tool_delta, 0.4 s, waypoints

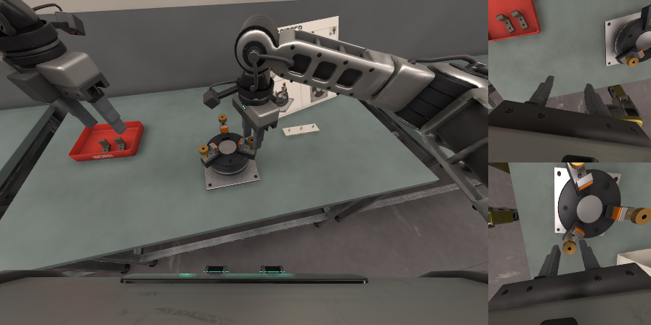R 20 309 291, 0 100 1, -49 -1 87, 38. L -277 219 247, 0 100 0, 97 0 -24, 60. Base. Head 0 55. Camera 1308, 0 82 57, 100 0 0

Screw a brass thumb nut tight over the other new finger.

R500500500500499442500 B500500500
